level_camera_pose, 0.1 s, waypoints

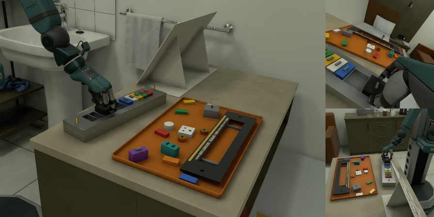R -146 420 879, 18 96 23, 80 -1 -61, 25, tips 14 18 124, 14 72 125, 7 45 63. Base. Camera 475, 3 43 90, 100 -6 0
R464605470518596523580499439025t500500500i500500500m500500500 B500500500

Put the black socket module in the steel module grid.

R464605470519596523580499440031t500495500i500505500
